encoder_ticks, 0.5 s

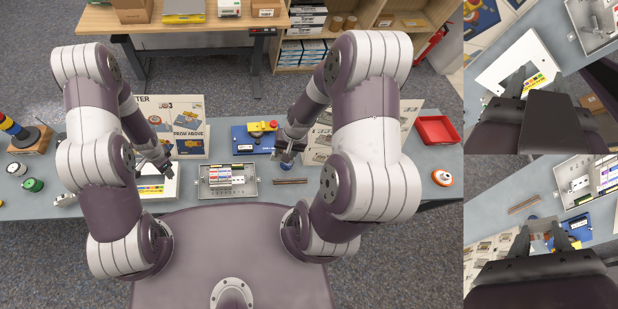R joints 6 10 44 110 -1 16 10, 347 -221 219, 0 0 -100, 27 96 0, 44. L joints 7 47 11 123 -2 -1 -54, 359 225 137, 0 0 -100, -75 -66 0, 59. Torso joints 848. Base. Camera 7 -5 904, 46 -4 -89, -8 -100 0
2120,2162,2548,3294,2041,2234,2158,44,2128,2587,2176,3443,2031,2035,1433,59,848,0,0,2048

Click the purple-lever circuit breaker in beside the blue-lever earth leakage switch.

1984,2199,2570,3280,2050,2191,1836,34,2372,2617,2146,3398,2028,2076,1425,56,848,0,0,2048
